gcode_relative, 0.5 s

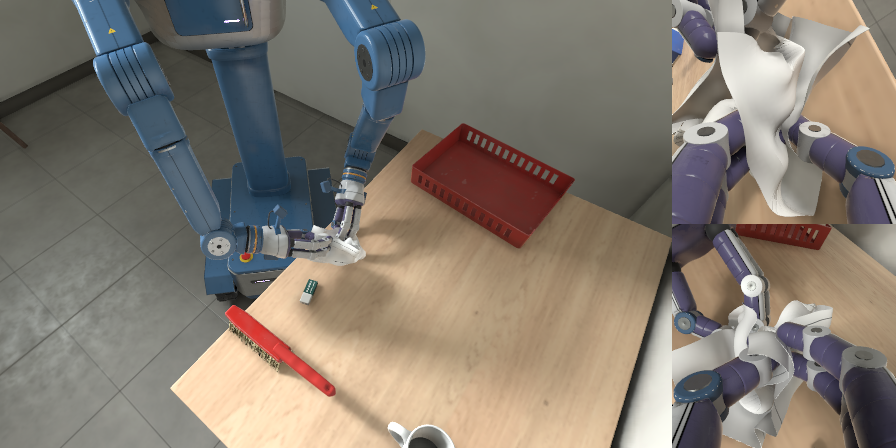R 501 177 79, -7 93 -36, 89 22 40, 0, tips 0 -6 145, 12 4 147, -12 5 147. L 468 217 33, 78 -34 -53, -63 -38 -68, 0, tips 0 7 146, 12 -3 148, -12 -5 146. Camera 997 153 799, -60 6 -80, 13 99 -2

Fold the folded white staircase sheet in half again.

T1 G91 G1 X-22.2 Y0.9 Z-8.5 A0.5 B-11.2 C6.7 S0.5
